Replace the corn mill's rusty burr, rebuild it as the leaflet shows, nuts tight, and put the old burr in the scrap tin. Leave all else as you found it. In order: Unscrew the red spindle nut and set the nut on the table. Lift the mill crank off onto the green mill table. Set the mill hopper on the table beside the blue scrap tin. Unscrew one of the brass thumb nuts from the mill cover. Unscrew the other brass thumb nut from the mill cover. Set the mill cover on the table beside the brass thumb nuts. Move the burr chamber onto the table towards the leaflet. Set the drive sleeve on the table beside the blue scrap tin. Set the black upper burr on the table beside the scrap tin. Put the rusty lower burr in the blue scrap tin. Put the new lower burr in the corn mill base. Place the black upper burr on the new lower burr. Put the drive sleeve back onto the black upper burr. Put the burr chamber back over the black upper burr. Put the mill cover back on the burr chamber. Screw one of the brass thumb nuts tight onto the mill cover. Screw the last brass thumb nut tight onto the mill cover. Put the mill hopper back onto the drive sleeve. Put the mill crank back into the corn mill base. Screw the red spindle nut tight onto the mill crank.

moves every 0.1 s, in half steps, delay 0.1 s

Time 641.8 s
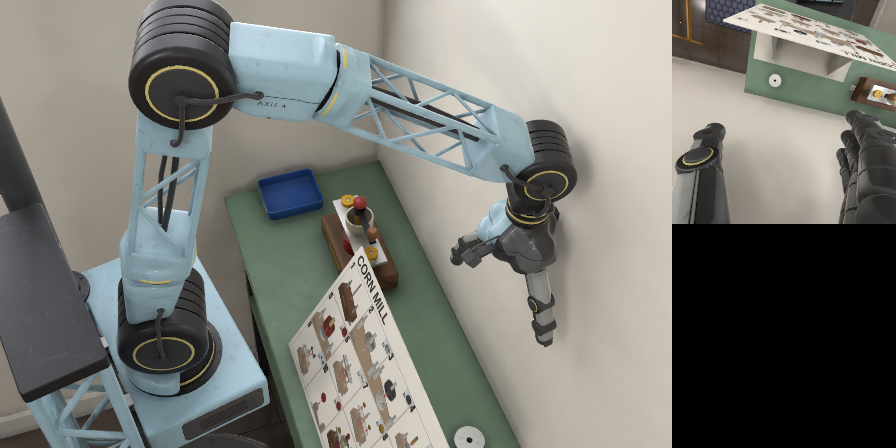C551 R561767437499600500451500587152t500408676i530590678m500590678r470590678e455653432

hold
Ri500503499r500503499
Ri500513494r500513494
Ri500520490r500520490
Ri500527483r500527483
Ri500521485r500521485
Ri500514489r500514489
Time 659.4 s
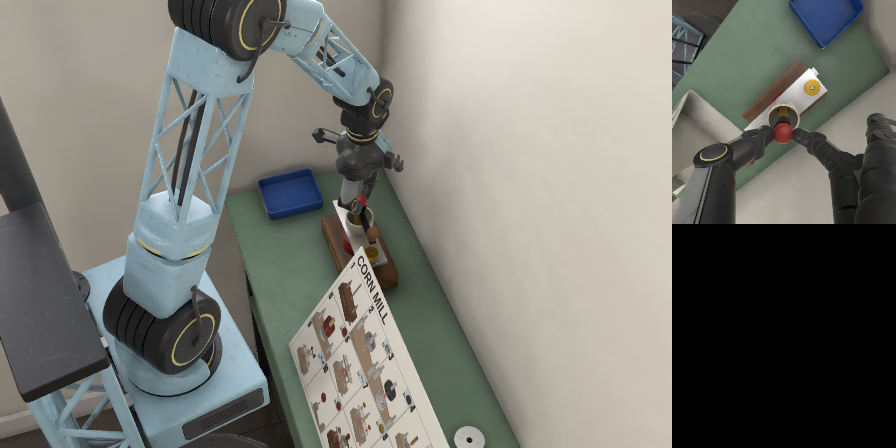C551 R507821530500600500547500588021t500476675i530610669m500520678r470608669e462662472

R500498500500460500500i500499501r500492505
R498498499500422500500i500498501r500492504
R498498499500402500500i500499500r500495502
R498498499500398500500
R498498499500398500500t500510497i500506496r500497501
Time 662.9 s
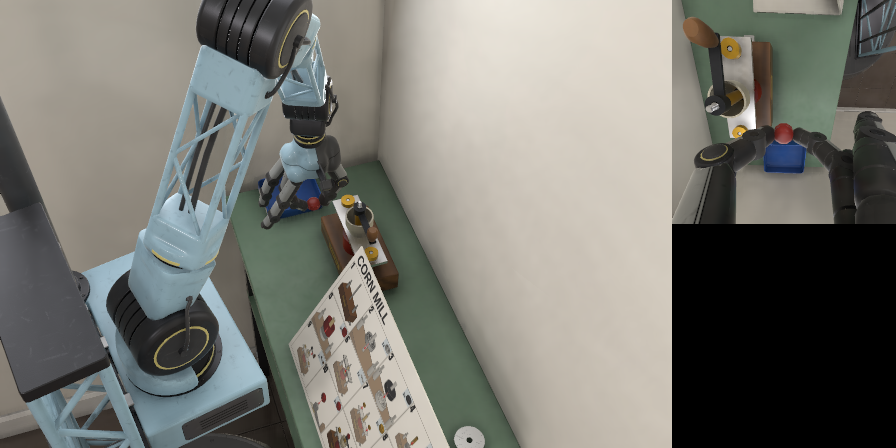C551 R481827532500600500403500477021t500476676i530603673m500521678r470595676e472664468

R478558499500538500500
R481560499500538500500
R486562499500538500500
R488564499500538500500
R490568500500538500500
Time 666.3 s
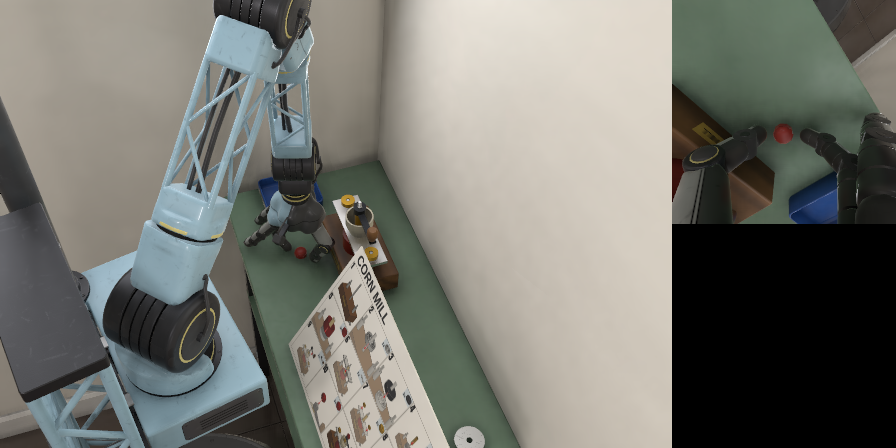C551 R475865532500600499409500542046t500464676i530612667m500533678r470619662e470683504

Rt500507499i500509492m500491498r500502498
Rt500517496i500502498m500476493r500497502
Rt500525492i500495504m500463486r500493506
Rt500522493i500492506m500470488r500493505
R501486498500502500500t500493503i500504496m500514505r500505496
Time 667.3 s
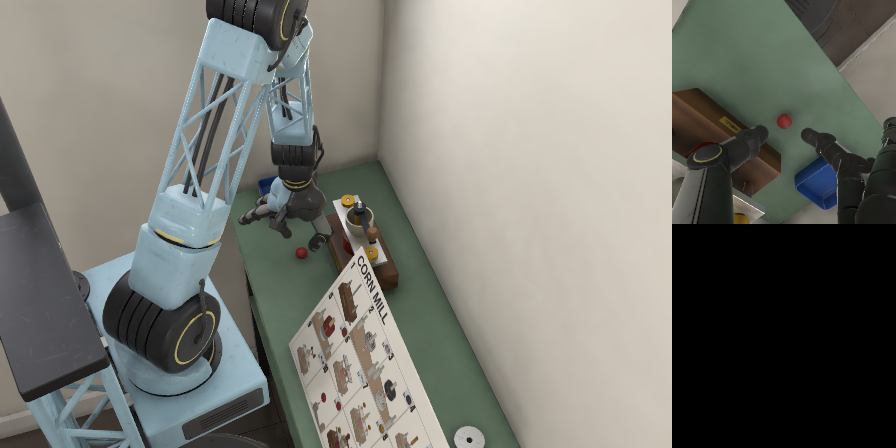C551 R476850530499600501414499551043t500467677i530624657m500533679r470621660e470675492

R540400469502536504500r500504496
R546408464502538504500r500503497
R557416462502538504500
R567422459502540504500
R577432459502538504500r500503497
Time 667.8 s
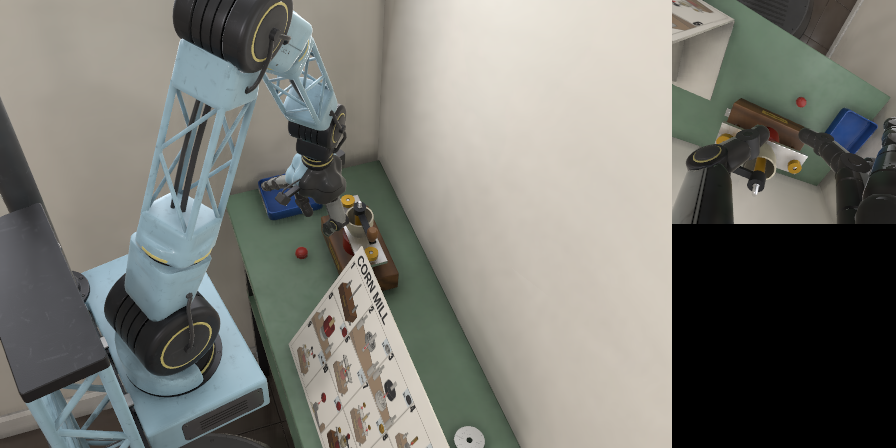C551 R489824521498600504438495578039t500468676i530624657m500530678r470620661e463659460

R585442458502538504500
R591458463502534501500r500503497
R591476467502528501500r500503497
R572508476502520501500r500506494
R547540487500514500500
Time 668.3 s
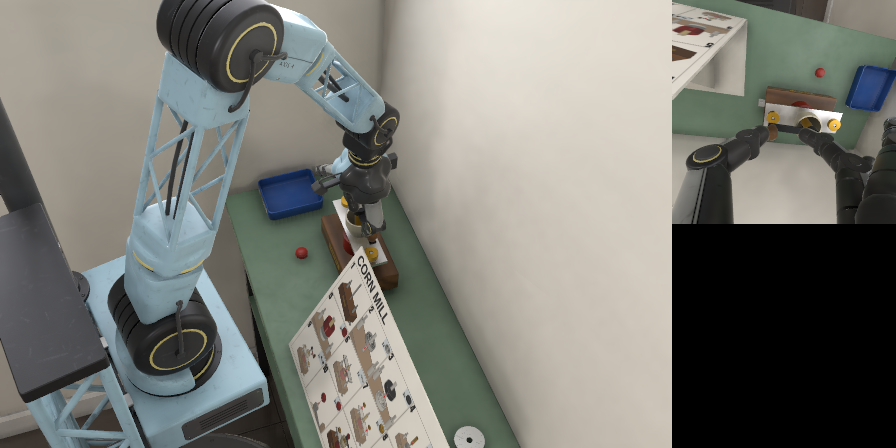C551 R508815513497600507460492591039t500468676i530624657m500530678r470617663e463657451

R521552495498508499500
R506546499e528516530
R500530500
hold
hold
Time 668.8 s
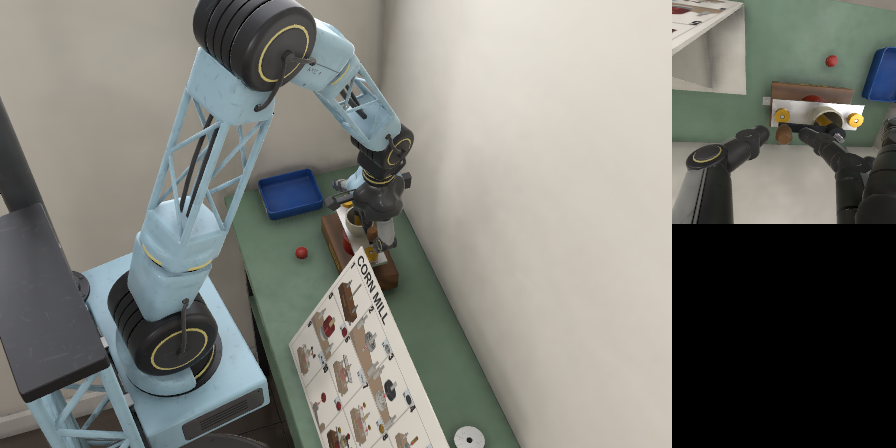C551 R513825512497600507465492593039t500468676i530624657m500530678r470619662e472661457

hold
hold
Rt500503500m500496500
Rt500504500m500495500
Rt500504500m500495500
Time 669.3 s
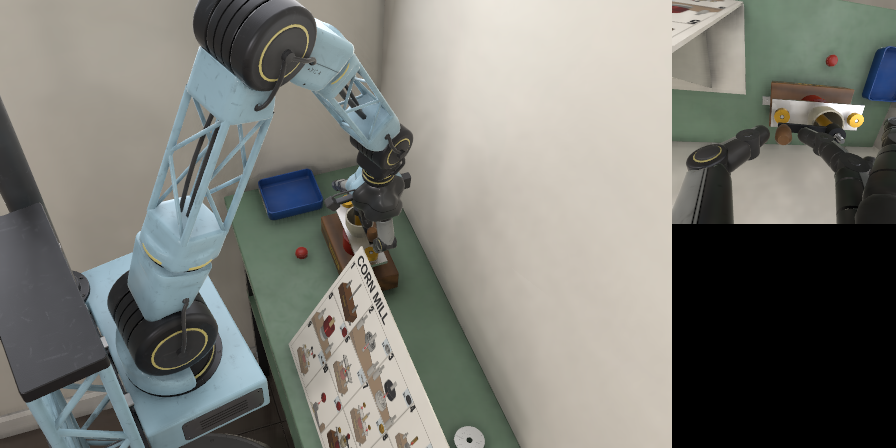C551 R513825512498600507464492593034t500470676i530624657m500527678r470619662e472661457

Rt500504500m500495500
Rt500504500m500495500
Rt500504500m500495500
Rt500504500m500495500
Rt500504500m500495500
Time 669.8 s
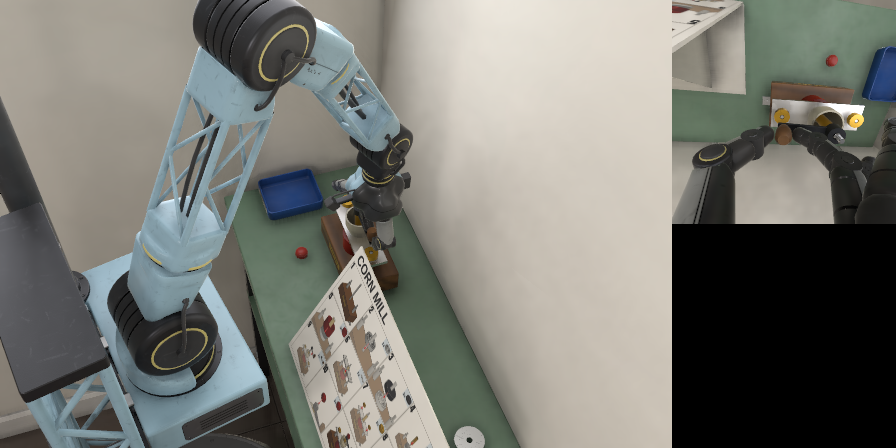C551 R513825512498600507464492593022t500475676i530624657m500521678r470619662e472661457

Rt500504500m500494500
Rt500499500m500498499
Rt500509497i500496503m500483493r500504497
Rt500519492i500493506m500469485r500501500
Rt500526488i500492506m500461478r500496503
R500500497t500524489i500492506r500492506
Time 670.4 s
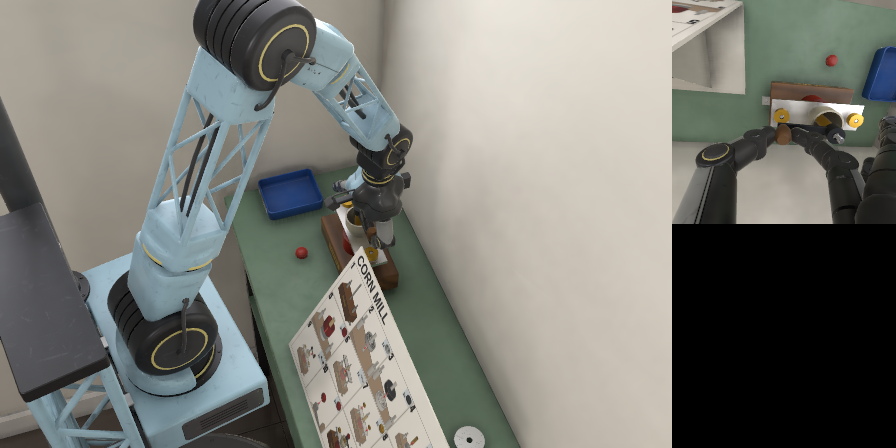C551 R513825512498600507464492593015t500478675i530620661m500517678r470620661e472661457

Rt500525489i500492506m500462479r500492506
Ri500492505r500496503
Ri500492505r500499501
Ri500492505
R501500498500500500500i500492505r500499500
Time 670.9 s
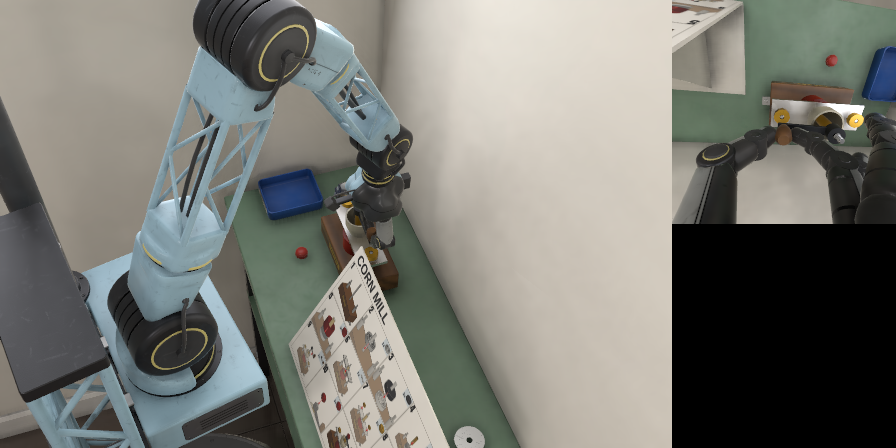C551 R513825512498600507465492593015t500479675i530606670m500517678r470609670e472661457

R500494500496500499500i500492505
R498486503486500495500i500491504r500498501
R496470505485500494500i500494503r500495503
R498456503
R500446500
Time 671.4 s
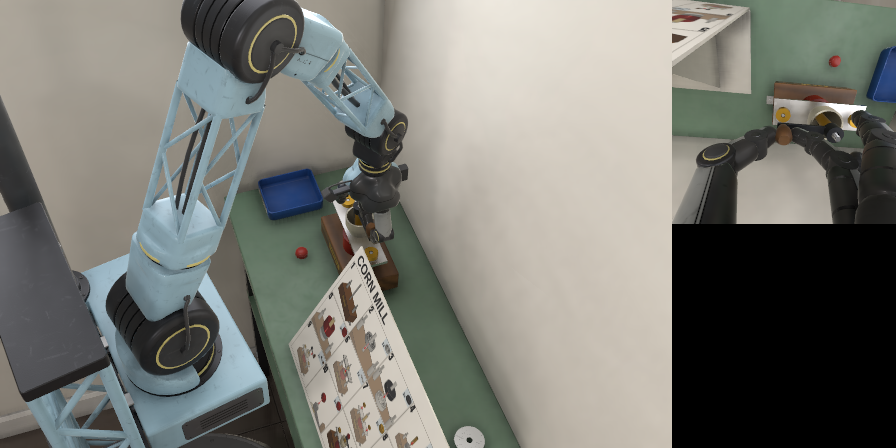C551 R512820512500600500465500594014t500479675i530596676m500517678r470604673e466659458

R498444499
R487462498i500499500m500461478r500498501
R471488492500496500500
R453524486499492502500
R441554482499490502500
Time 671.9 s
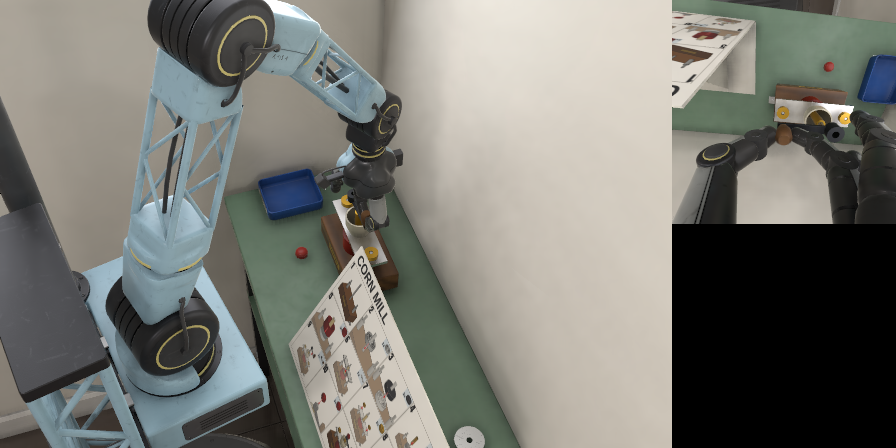C551 R509813511501600500463500593014t500479675i530594676m500517678r470601674e460656453

R440578484500486500500r500498501
R446588486500484500500
R457594488500484500500
R467598491500484500500
R476602492502484501500
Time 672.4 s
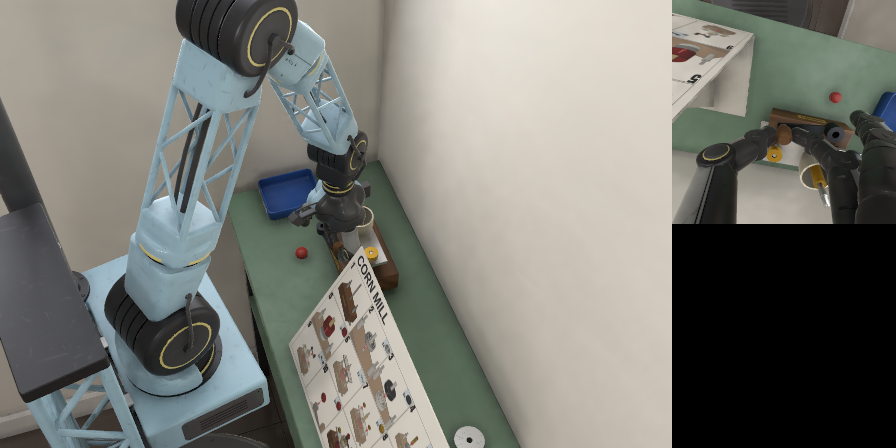C551 R494837507500600499450501587014t500479675i530594676m500517678r470600675e469663466

R485602494502484501500
R491596496501488498500
R494584498501492498500
R496564499
R501544498500498500500
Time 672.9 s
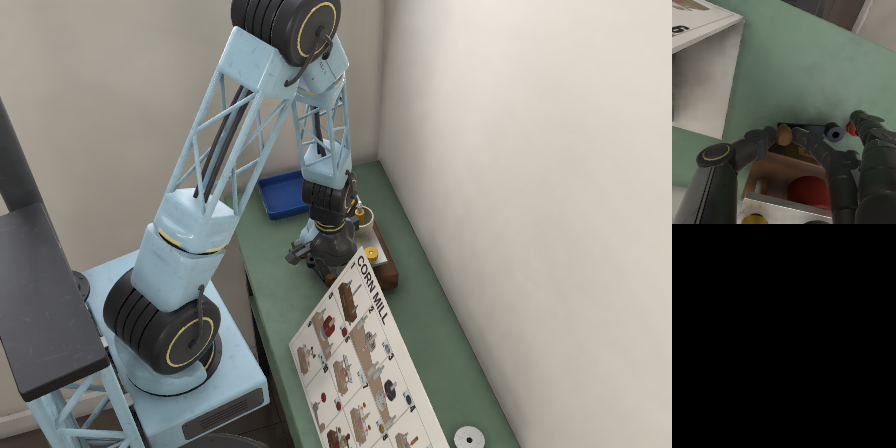C551 R492860506500600500443500582014t500479675i530594676m500517678r470600675e481677487

R501524498
hold
hold
hold
Rt500517493m500472486r500499500
Rt500505498m500491497
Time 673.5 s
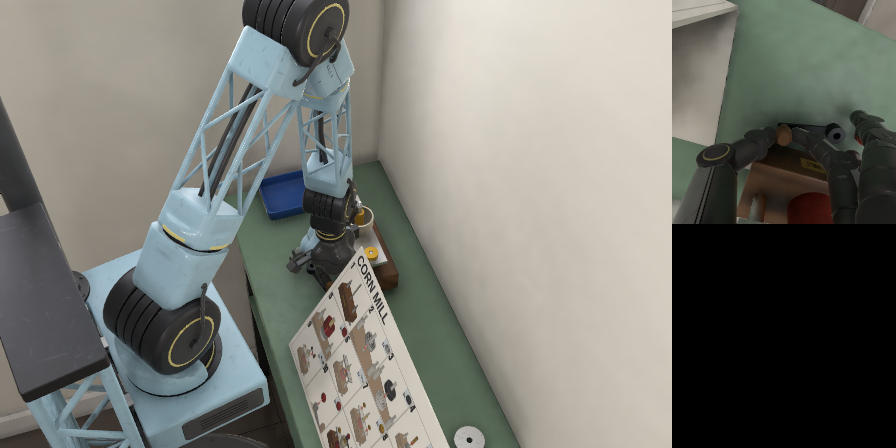C551 R492863506500600500442500582017t500478675i530594676m500518678r470599675e482680490

Rt500499500m500500501r500501500
Rm500501500r500501500
hold
Rt500499500m500500499
Rt500497500m500502500
Rt500492500i500511494m500509499r500509494
Rt500489500i500520489m500512499r500517489
R500500500t500493501i500520488m500508500r500519487
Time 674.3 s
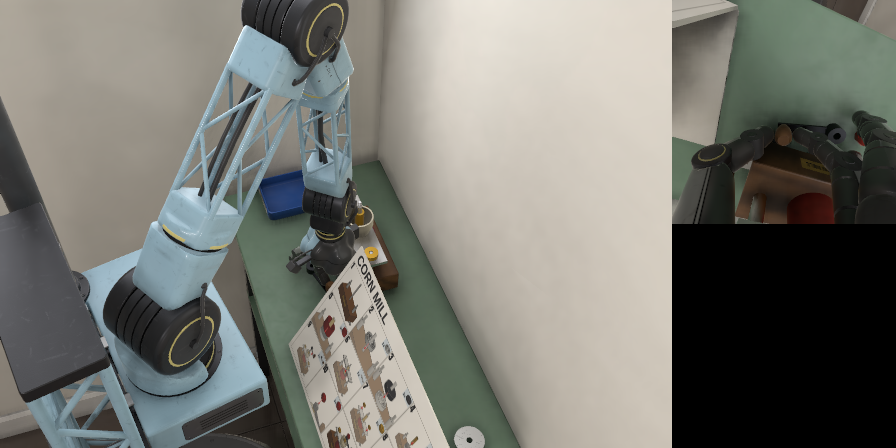C551 R492863506500600499442501582033t500471675i530605671m500527677r470608670e482680490

Rt500497501i500514490r500515489
Ri500511492m500500501r500509493
R500494500t500498500i500508494m500503500r500505495
R500474500500494500500t500494500i500506496m500506500
R500448500500488500500t500491500m500509500r500502498
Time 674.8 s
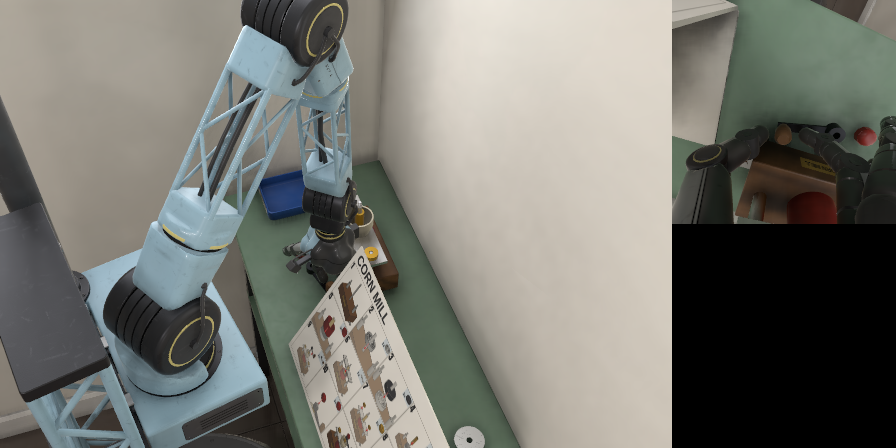C551 R492861506500600499441501581044t500466676i530624658m500533678r470621660e481678488

R502422501500476500500t500489500i500501499m500511500
R503410502500468500500t500489500i500501499m500510500
R505410506500462500500e469446406
R506418509500462500500
R508424513500462500500
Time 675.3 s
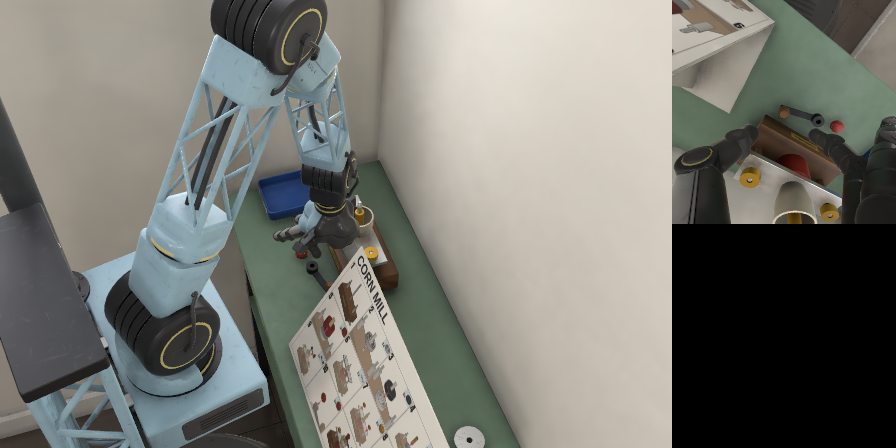C551 R493840508501600500421501561068t500453676i530623658m500545678r470622659e473664467

R511428515499460502500r500503497
R511430518499460502500
R514434522499462502500
R516438526500462500500
R519440531500462500500
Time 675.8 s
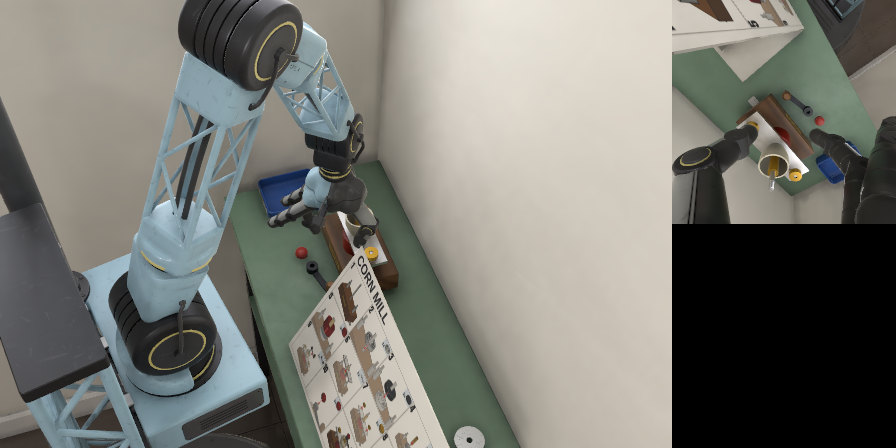C551 R496822513501600500405501530069t500452676i530623658m500545678r470622659e467658453

R523448539499462502500
R528458547499462502500r500504496
R533480553502460501500
R534506555500460500500
R529542546500462500500
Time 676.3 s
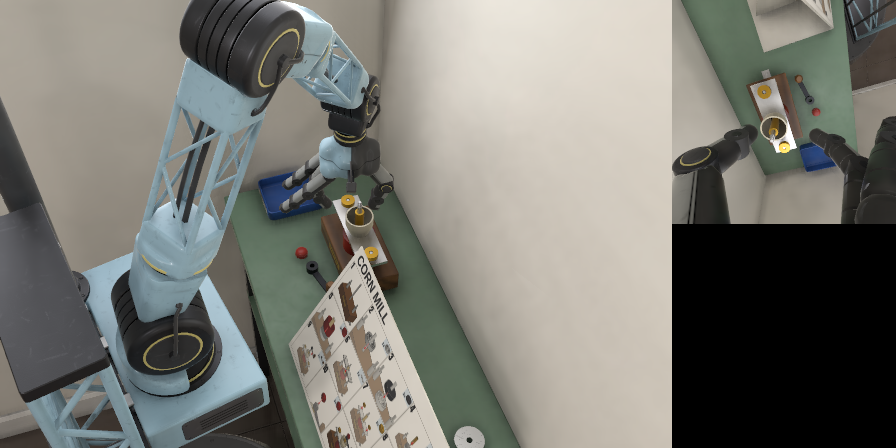C551 R502814523500600500400500499069t500452676i530623658m500545678r470622659e469659451

R520568534500464500500
R510582517501466498500
R504580508501472498500
R500564503501482498500
R500544500
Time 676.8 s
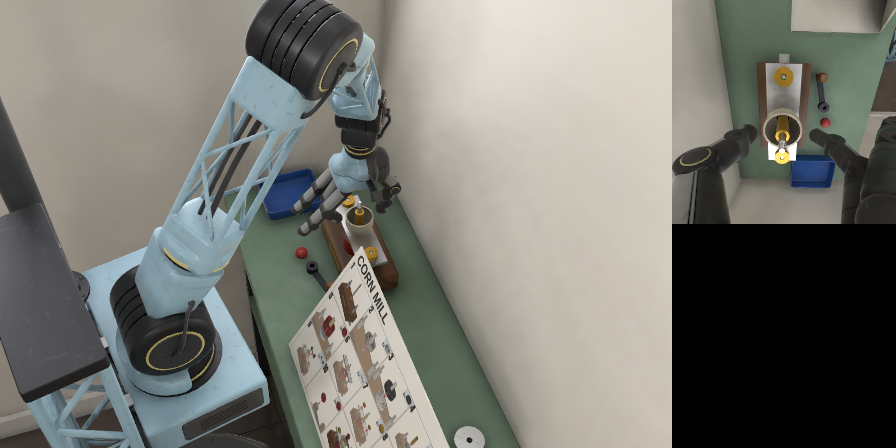C551 R506831530500600499405500469070t500452676i530623658m500545678r470622659e486669462

R498520499
hold
hold
hold
Rt500502500i500501499m500498500r500503498
Rt500505500m500495500
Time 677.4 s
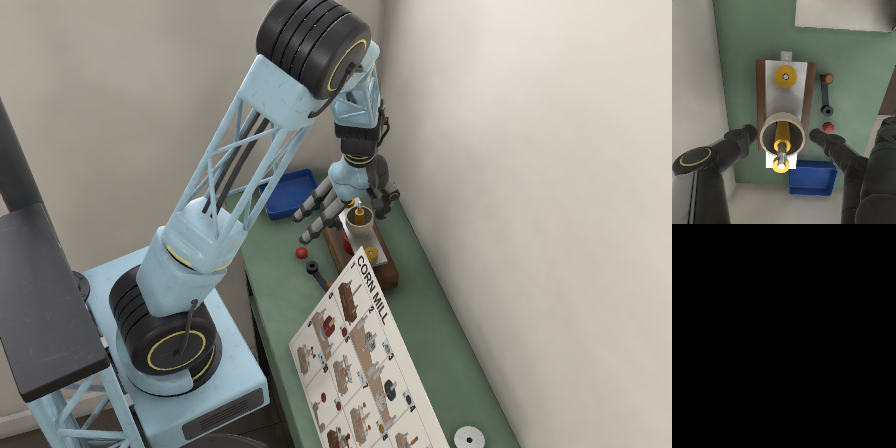C551 R506835530500600500405500468069t500452676i530623658m500545678r470622659e489671465

hold
Rt500505500i500502498m500495500
Rt500505500m500495500
Rt500505500m500495500
Rt500505500m500495500
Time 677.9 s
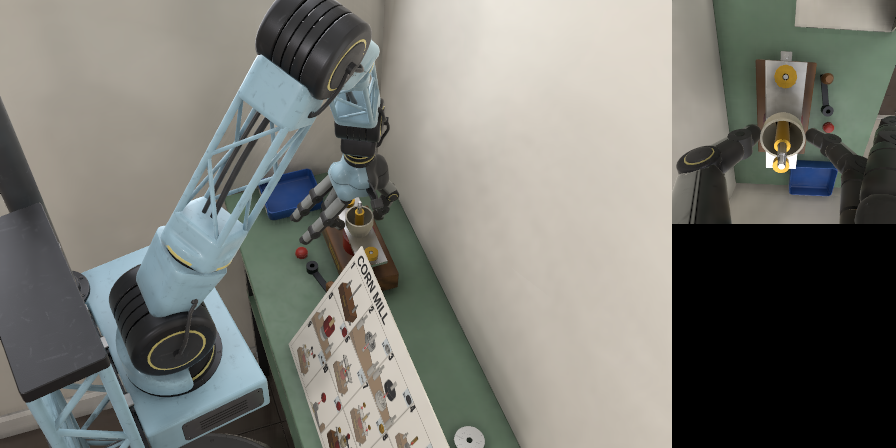C551 R506835530500600500405500468058t500458676i530622659m500539678r470624657e489671465

Rt500501500m500498500
Rt500507499i500500499m500489498r500496503
Rt500512497i500497503m500481495r500493506
Rt500516496i500493505m500477493r500492506
Ri500493505m500478494r500492506
Rt500516496i500492506m500477493r500492506
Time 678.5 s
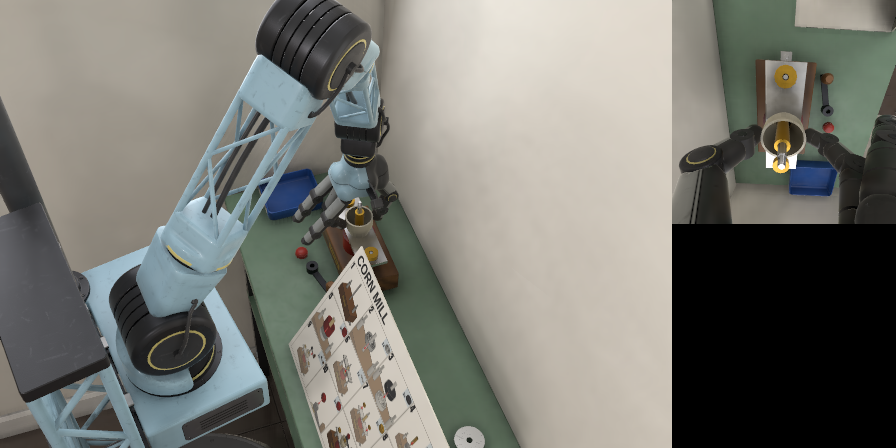C551 R506835530500600500405500468052t500460676i530617663m500536678r470618662e489671465

Ri500492505r500492505
Ri500492505r500492505
R500494500r500492505
R500474500i500493504r500492505
R501450498r500492504
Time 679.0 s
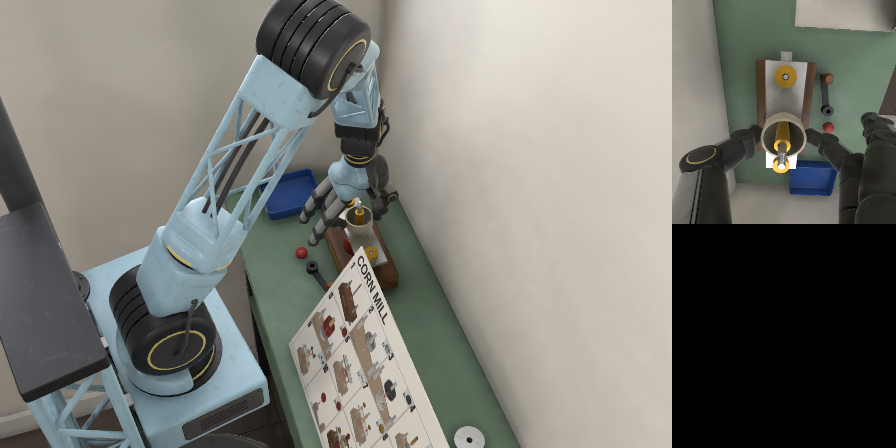C551 R506835530500600500405500468052t500461676i530605671m500536678r470605671e488671464

R501422498i500495503r500491504
R498404499
R500400500
R499410504
R501434523
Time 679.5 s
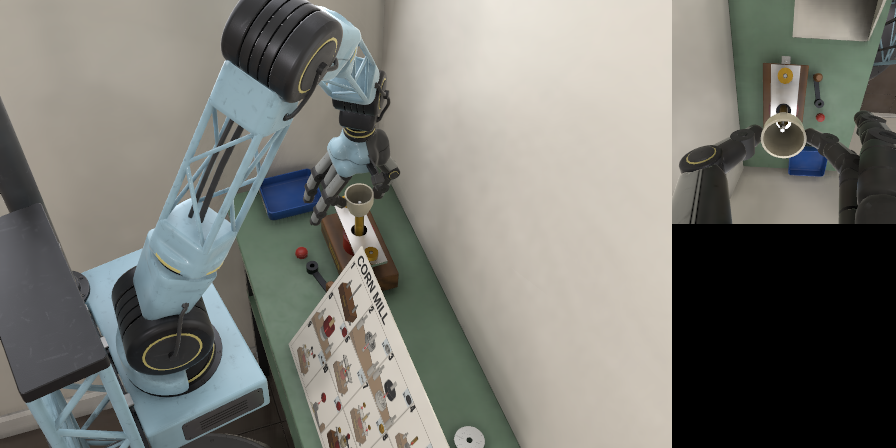C551 R506813529501600500405501468052t500461676i530599675m500536678r470595675e476661452

R498466543
R497506569
R496536584e546536566
R495558588e551546579
R493566584502498501500e549552582
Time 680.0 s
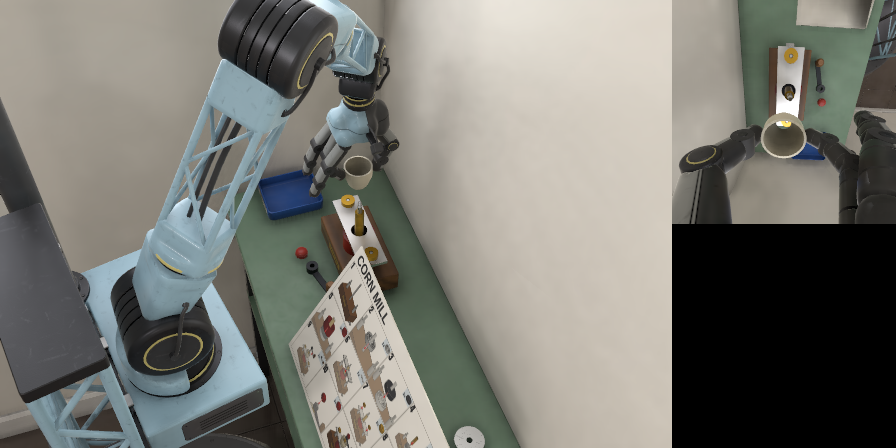C551 R505810542500600500405500468052t500461676i530599675m500536678r470595675e480665459

R494574577
R496580571
R495586565
R495590558
R495596548
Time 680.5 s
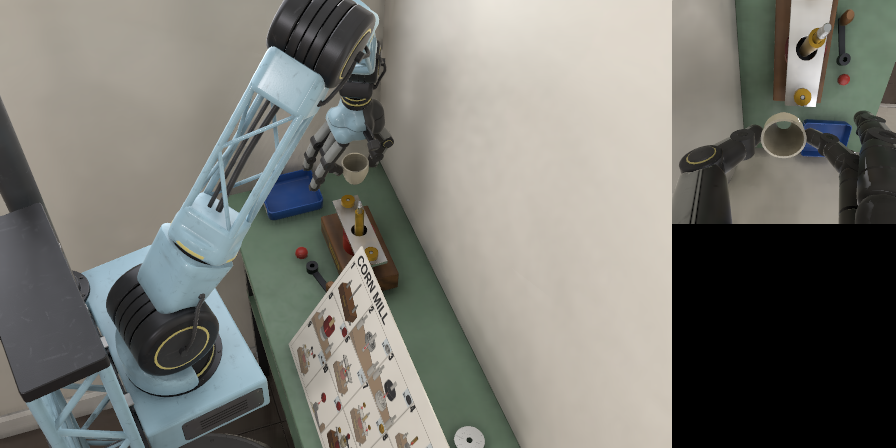C551 R504830562499600499405499467052t500461676i530599675m500536678r470595675e492680480

R497598535
R499592522
R499578512
R500556503
R500536500
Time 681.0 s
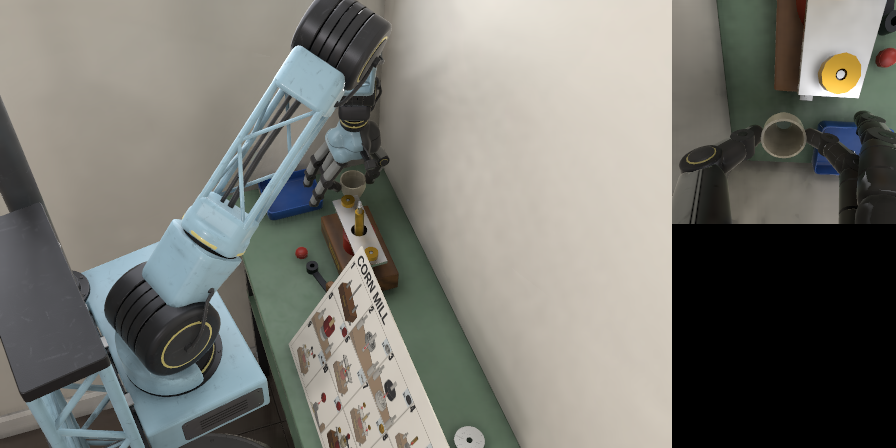C551 R503853570499600499405499467052t500461676i530599675m500536678r470595675e498695496

R500516497
hold
hold
hold
R502500501t500511498m500483496
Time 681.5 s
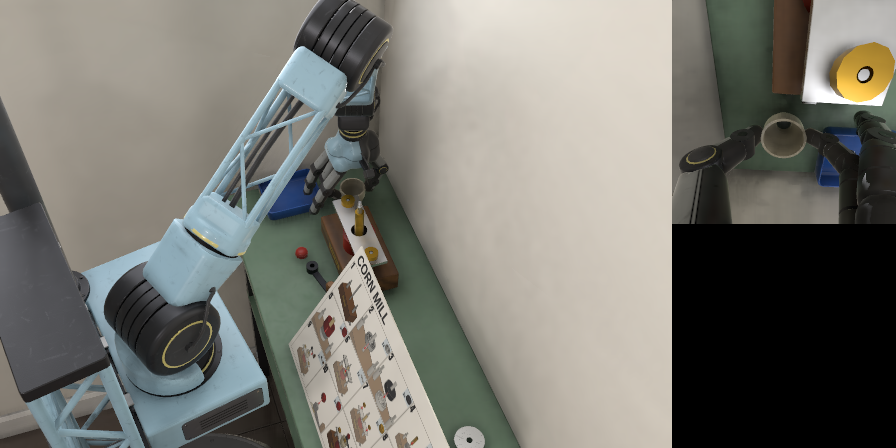C551 R503858570500600500405500467052t500461676i530599675m500536678r470595675e498698499

Rt500503499m500495499
R500500500t500499500m500501500
hold
Rt500499500
Rt500499500m500501500
Rt500497500i500502499m500503500r500502499
Rt500493500i500510494m500508500r500512494
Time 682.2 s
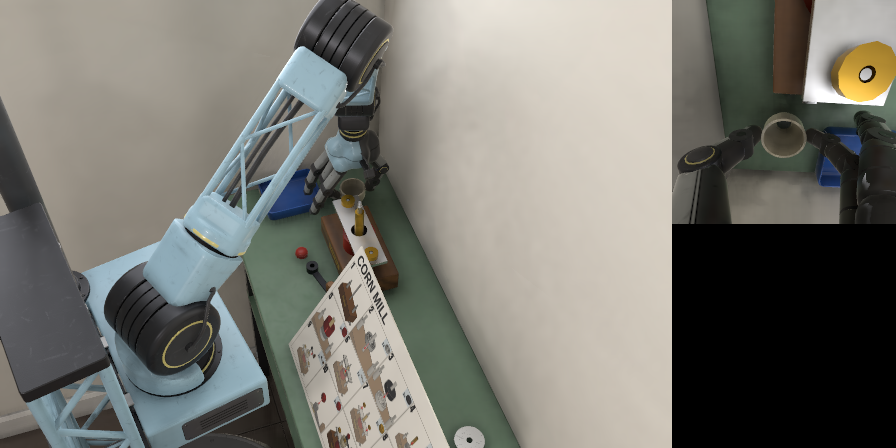C551 R503858570500600500405500467057t500458676i530599675m500539678r470595675e498698499

Rt500493500i500514491m500507500r500520489
Rt500496500i500514491m500504500r500517490
Ri500514490r500514491
Ri500511491r500511492
R500494500i500508493r500508494
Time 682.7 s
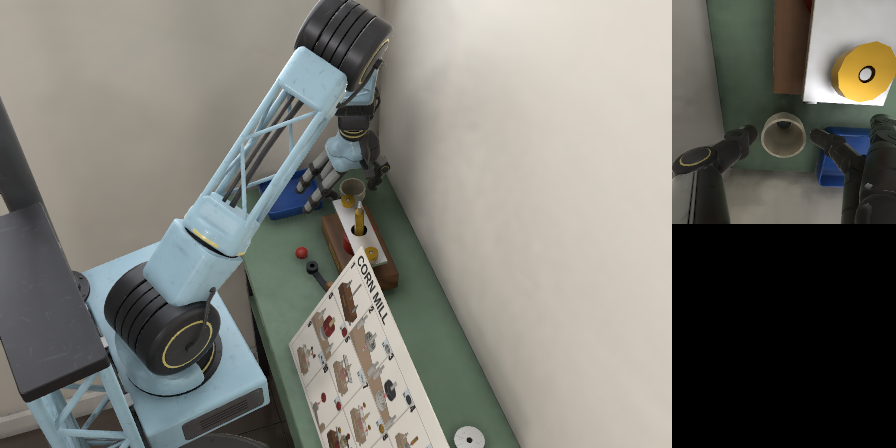C551 R503858570500600500405500467069t500453676i530617664m500545678r470616664e498698499

R501474498500504500500
R501448496500510500500t500502500m500498500r500502498
R498424489500522500500t500506500m500494500
R495414479500532500500t500509500m500491500
R495418466500538500500t500511500m500489500
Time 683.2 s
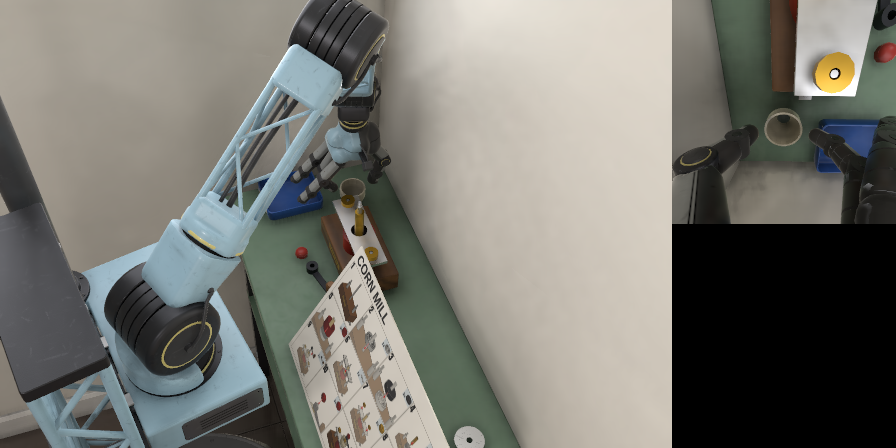C551 R503849569500600500403500475066t500454676i530622660m500543678r470622659e496691494

R495432452499538502500t500512500m500489500
R493448438499538502500t500512500m500489500
R492466430499536502500t500503499m500495499r500502498
R490492429499534502500t500508498i500499500m500488497r500499501
R493516438497528500500t500502500i500503497m500498500r500503497
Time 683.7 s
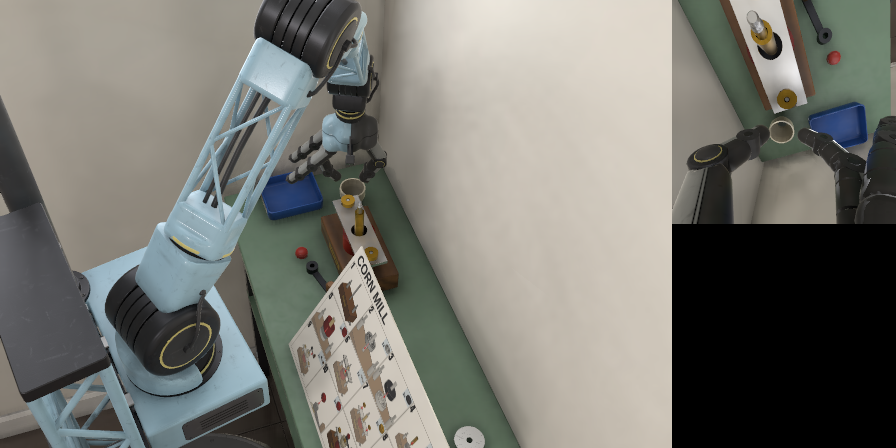C551 R501833556500600501400500508036t500469676i530622660m500528678r470622660e486676481

R497532463497518500500t500503500i500503497m500497500r500503497
R498532486500508500500t500507498i500502498m500490497r500499500
R500520497t500499500i500505495m500500501r500503497
R500506500500500500500t500499501i500505496m500504502r500503497
Ri500508492m500508503r500503497
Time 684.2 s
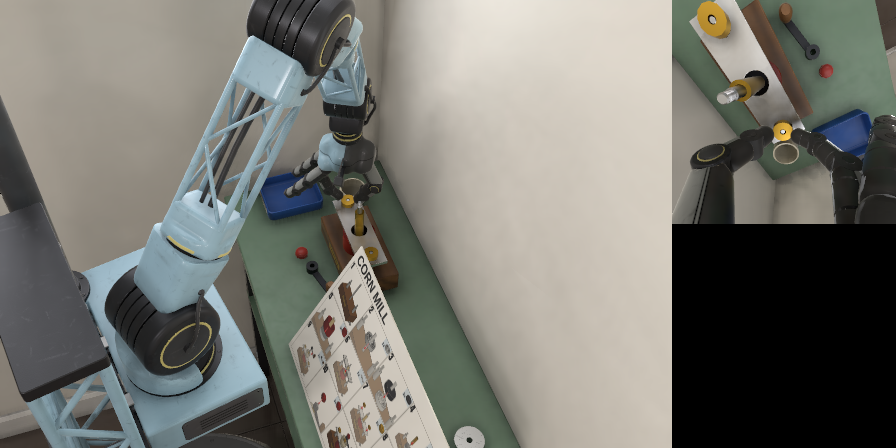C551 R500838548500600500403500523023t500474675i530618662m500520677r470619662e485676481

Ri500505496r500503497
R500502500i500505496m500502500r500503497
R501510498
R501518498i500501498
R503514500i500501499
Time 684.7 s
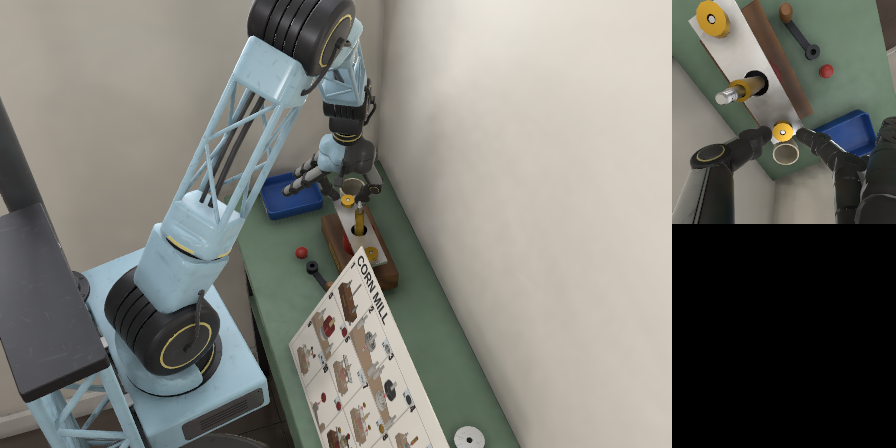C551 R500839548500600500403500523031t500472676i530624658m500526678r470616664e485676482

Ri500503497
R500504500i500503497
Ri500504497m500499500
Rt500502500i500503498m500498500r500509492
R500502500t500505500m500495500
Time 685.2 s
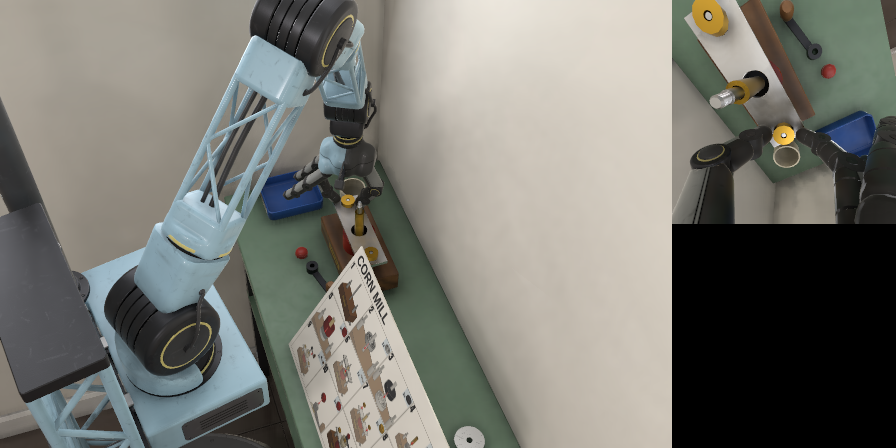C551 R501840548500600500403500523031t500472676i530623658m500526678r470616665e485677482

R500500500
Rt500500501m500499500
R500500500500496500500t500513495i500498501m500479492r500503497
R500502500500478500500t500526488i500495504m500461480r500499501
R500500500500458500500t500534482i500492506m500451470r500495504
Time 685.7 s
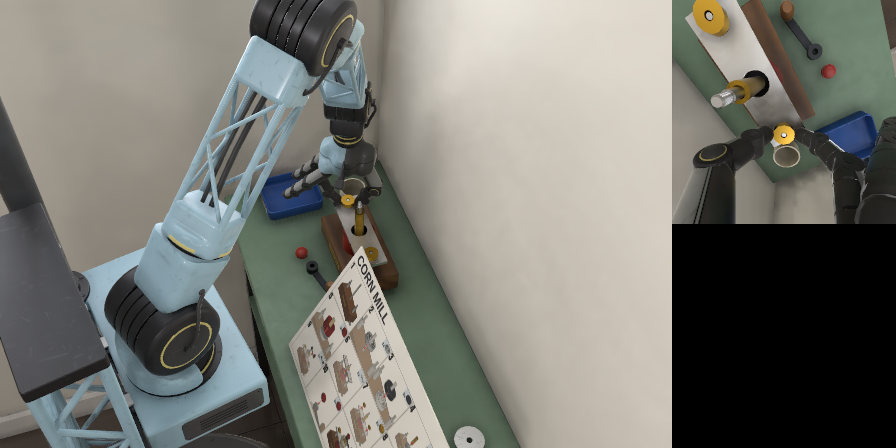C551 R501840548500600500402500520024t500475676i530621660m500522678r470619662e486677482

R500500500500448500500t500533483i500493505m500452471r500494505
R500498500500446500500t500533484i500495503m500451471r500493505
R500498500500446500500i500499501r500494505
R500498500500446500500i500501499r500494504e518506488
R498498499500448500500
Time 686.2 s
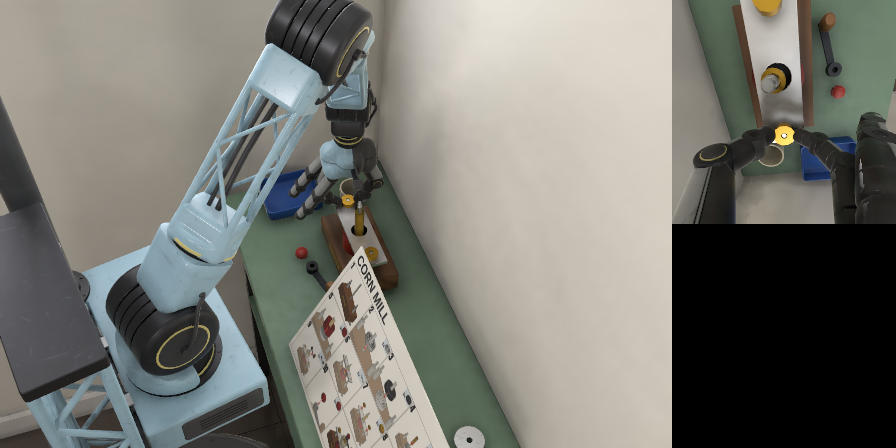C551 R501841548500600500403500474022t500477675i530607671m500522677r470611668e492679479

R498498499500452500500
R500498500501470498500i500496502r500502498
Ri500494503
hold
Ri500494503
